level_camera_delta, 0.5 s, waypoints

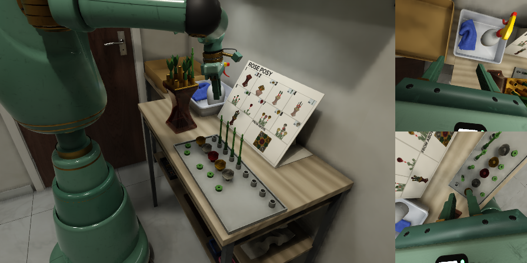R 76 366 828, 15 99 -6, -26 -2 -97, 24. L -119 232 1295, 34 93 16, 42 0 -91, 70. Base. Camera 1393, 1 53 84, 100 -1 0

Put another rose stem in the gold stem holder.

R516566487500502499500 L500500500 B500500500
